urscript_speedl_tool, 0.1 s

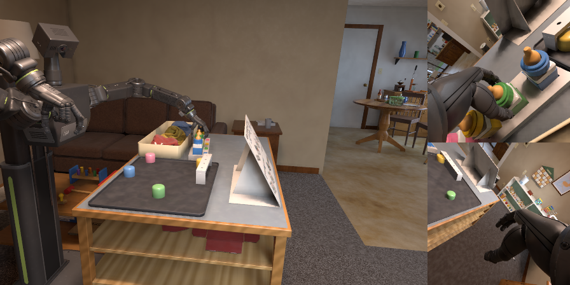R -376 188 729, 0 100 0, 98 0 18, 56, tips 13 5 105, 20 74 105, 5 74 105, -9 34 55, -18 33 50. L -66 419 1588, -3 100 0, -99 -3 12, 58, tips 12 -4 105, 20 -74 105, 5 -75 105, -8 -34 53, -18 -33 48. Base. Camera 521, 1 27 96, 100 -4 0

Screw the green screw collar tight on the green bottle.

speedl(in_tool([0.000, 0.000, 0.000, 0.00, 0.00, 0.00]), a=5) # right
rq_move(77) # right
set_thumb([0.000, 0.000, 0.000]) # right
set_index([0.000, 0.000, 0.000]) # right
set_middle([0.000, 0.000, 0.000]) # right
set_ring([0.000, 0.000, 0.000]) # right
set_little([0.000, 0.000, 0.000]) # right
speedl(in_tool([0.000, -0.005, -0.002, 0.04, 0.00, -1.79]), a=5) # left
rq_move(72) # left
set_thumb([0.000, 0.000, 0.000]) # left
set_index([0.000, 0.000, 0.000]) # left
set_middle([0.000, 0.000, 0.000]) # left
set_ring([0.000, 0.004, 0.010]) # left
set_little([0.000, 0.000, 0.000]) # left
set_base([0.000, 0.000, 0.00])
